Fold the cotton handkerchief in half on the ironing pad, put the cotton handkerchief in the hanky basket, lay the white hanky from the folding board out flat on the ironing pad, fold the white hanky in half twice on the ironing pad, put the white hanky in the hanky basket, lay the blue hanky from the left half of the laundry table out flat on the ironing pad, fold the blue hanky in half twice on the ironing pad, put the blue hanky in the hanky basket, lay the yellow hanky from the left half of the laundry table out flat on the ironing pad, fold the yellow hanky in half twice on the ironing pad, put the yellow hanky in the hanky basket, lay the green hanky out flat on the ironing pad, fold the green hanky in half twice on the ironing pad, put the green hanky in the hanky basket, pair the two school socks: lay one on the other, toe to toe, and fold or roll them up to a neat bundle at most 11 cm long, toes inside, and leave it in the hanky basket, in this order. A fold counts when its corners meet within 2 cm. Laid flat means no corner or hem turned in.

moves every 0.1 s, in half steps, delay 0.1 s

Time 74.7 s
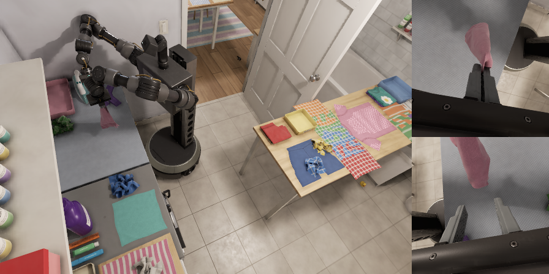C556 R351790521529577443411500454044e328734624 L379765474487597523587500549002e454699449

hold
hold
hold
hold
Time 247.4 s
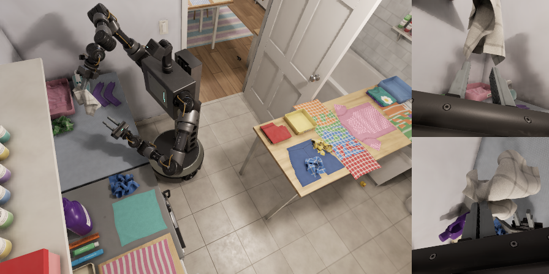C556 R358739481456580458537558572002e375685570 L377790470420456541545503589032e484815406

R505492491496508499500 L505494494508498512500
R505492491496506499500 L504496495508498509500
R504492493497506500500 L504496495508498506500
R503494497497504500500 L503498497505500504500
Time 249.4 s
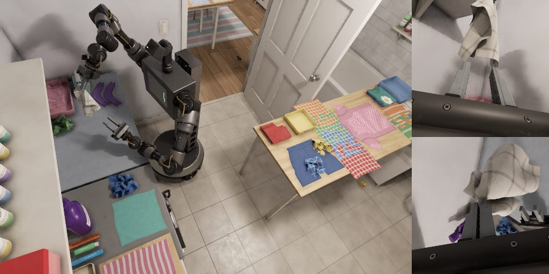C556 R359737479454578458542561567002e377684567 L378789468424446536543500590032e484820409

hold
hold
hold
hold
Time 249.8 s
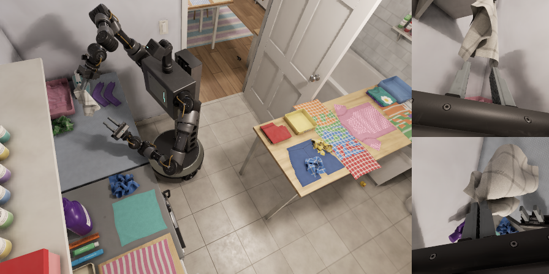C556 R359737479454578458542561567002e377684567 L378789468424446536543500590032e484820409

hold
hold
hold
hold
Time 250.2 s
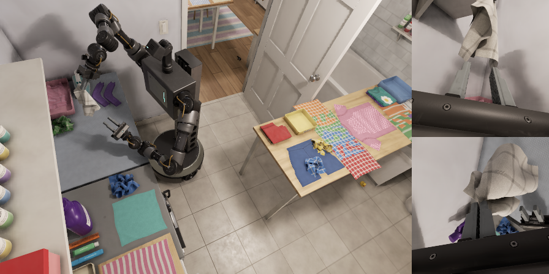C556 R359737479454578458542561567002e377684567 L378789468424446536543500590032e484820409

hold
hold
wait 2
L493498499502496501500
L483496499502494501500
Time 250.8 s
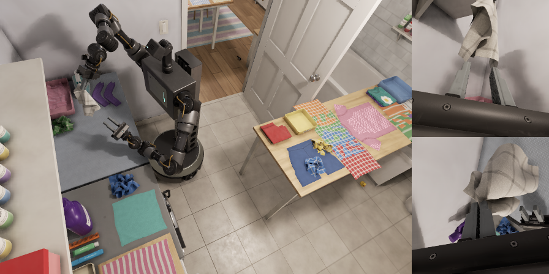C556 R359737479454578458542561567002e377684567 L378789468424446536543500590032e484820409

L471492497500490503500
L465490494500488503500
L464490496502486504500
L464492496502486504500
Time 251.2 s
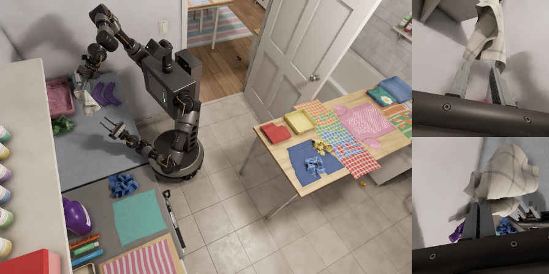C556 R359737479454578458542561567002e377684567 L373787468423444531537500593032e479822412

L463490498502486504500e462506520
L463490498502488504500
L463490500502492501500
L465490504
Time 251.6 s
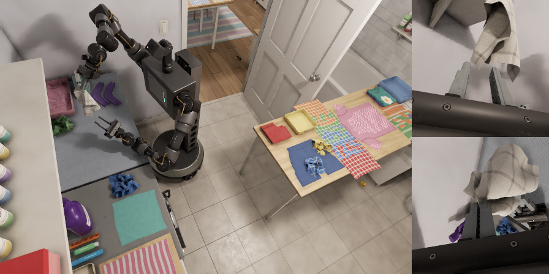C556 R359737479454578458542561567002e377684567 L366785467422441523528500596032e471824416

L468488507500498500500
L472490508
L479492506
L486496504
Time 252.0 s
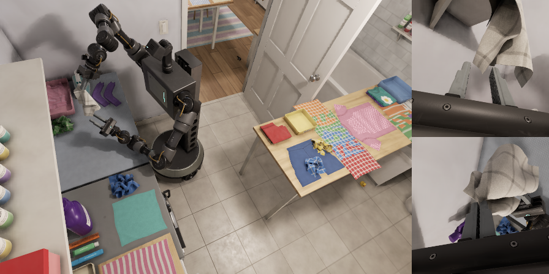C556 R359737479454578458542561567002e377684567 L359783468422441522527500596032e465824420

L493498502
hold
hold
hold
hold
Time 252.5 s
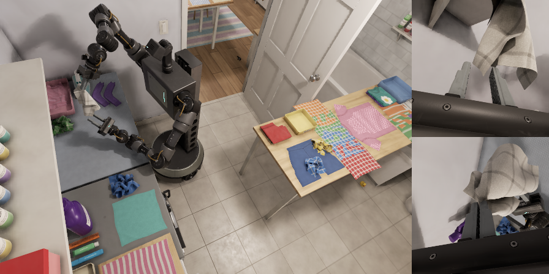C556 R359737479454578458542561567002e377684567 L357783469422441521527500596032e464823420

hold
L503496503
L505492504500500500495
hold
L502496501500500500495
L500500500500500500504
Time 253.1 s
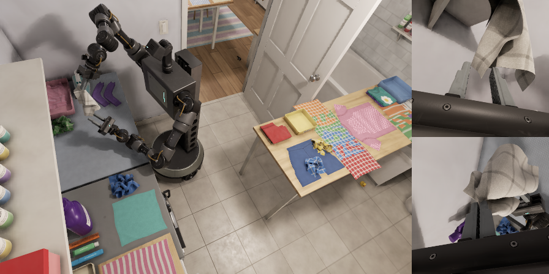C556 R359737479454578458542561567002e377684567 L357782469422441521527500596031e464823420

L500500500500500500504
hold
hold
hold
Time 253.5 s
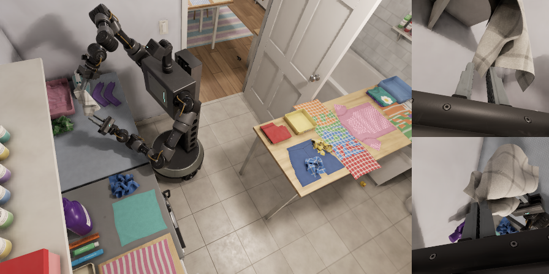C556 R359737479454578458542561567002e377684567 L357782469422441521526500596021e464823420

L500500500500500500495
hold
L500500500500500500494
hold
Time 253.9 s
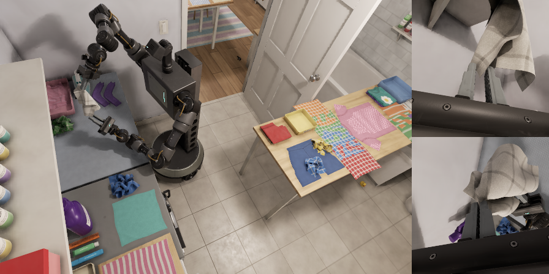C556 R359737479454578458542561567002e377684567 L357782469422441521526500596010e464823420

L500500500500500500497
hold
L500500500500500500497
hold
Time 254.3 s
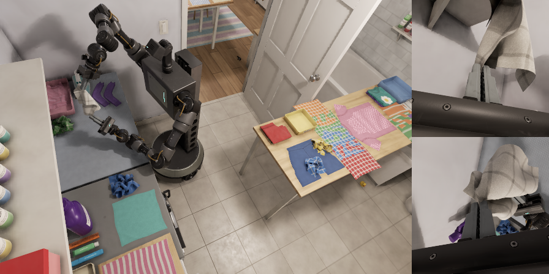C556 R359737479454578458542561567002e377684567 L357782469422441521526500596002e464823420

hold
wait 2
L500498500500500500504
hold
hold
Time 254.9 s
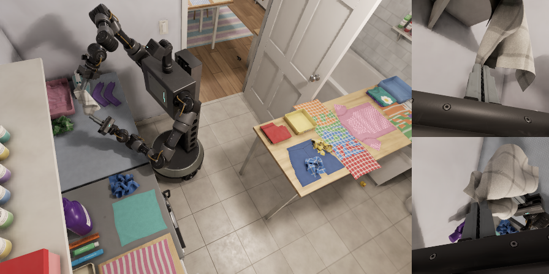C556 R359737479454578458542561567002e377684567 L357782469422441521527500596002e464823420

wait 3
L501500498498500499500
R500502500498500499500
L501500498498500499500
hold
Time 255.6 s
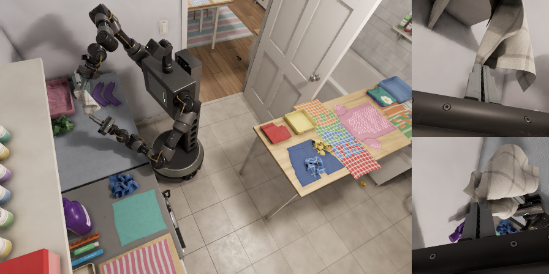C556 R359737479454578458542561567002e377684568 L357782469422442522527501596002e464823420

L501498498500500497500
R500500503 L503498497500500497500
R499502502500502497500 L504496495498500496500
R499504502497502495500 L504496495495500493500
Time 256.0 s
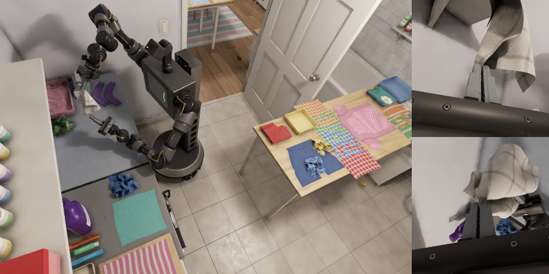C556 R359737479454578458542561567002e376684568 L358782469421443522526500596002e465822419

R499506502497502495500 L505494494494498492500
R497506503497500495500 L505494491492498491500
R497506503496500492500 L505494491493500489500
R497508503496502492500 L507494488492500488500
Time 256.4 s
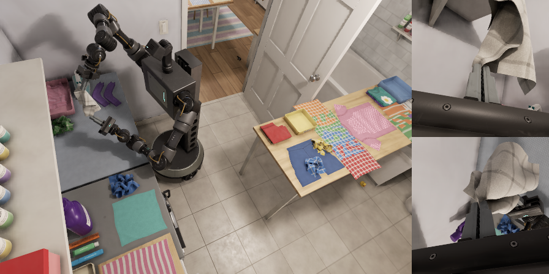C556 R358738479456579457545561565002e374685569 L359781467418448523526503597002e467819415

R497510503496502492500 L509492486490500487500
R497510503496502489500 L509490484487498484500e519452461
R497510503495502488500 L511490483487498481500e521446460
R496512505493502486500 L511490483487500481500e523442460
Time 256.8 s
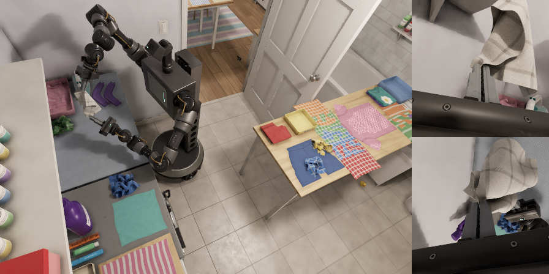C556 R358740480462581455551559563002e369688571 L360779464412460527526508596002e471809406

R495512503493502486500 L511490481487500478500
R495512503493504484500 L512488479485498477500
R495516506493504484500 L515486476484498476500
R495516506493502484500 L515486476482500475500
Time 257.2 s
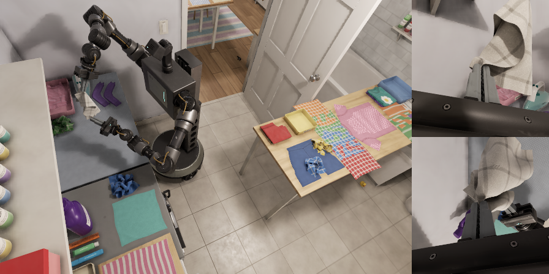C556 R357743481468582452557557559002e365691574 L362777460408474529526512596002e475799400

R496516505491502482500 L516486477481500473500
R495520503491504482500 L518484476479498472500
R496524502490504481500 L516482477479498469500
R497530500490504478500 L514480478480498468500
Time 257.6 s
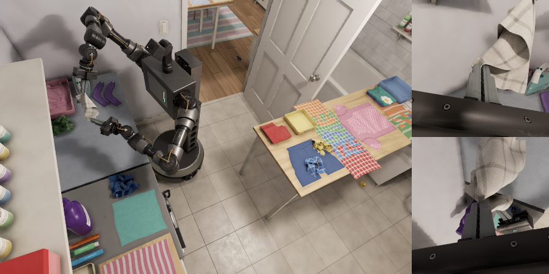C556 R356746481477582448565553555002e358696578 L366774455405495530528520594002e481782393

R501534498490504478500 L513478482479498466500e507380495
R502538494491504479500 L510476485477498468500e502374504
R504540493491502479500e468536513 L510476485477496468500e494380513
R504540493490502478500 L512476486479496466500
